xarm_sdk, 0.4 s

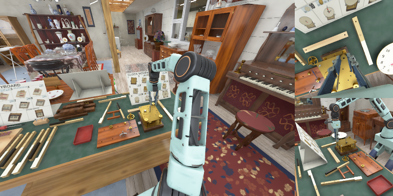R 560 -169 121, -1 -1 -100, -16 -99 1, 25. Base. Camera 2 103 603, 76 -30 -58, -37 -93 0
arm.set_servo_cartesian([559.9, -168.7, 121.0, 179.5, 0.5, -9.4])
arm.set_gripper_position(152)
base.move(0.0, 0.0, 0.0)

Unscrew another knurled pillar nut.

arm.set_gripper_position(240)
base.move(-0.2, 0.0, 0.0)
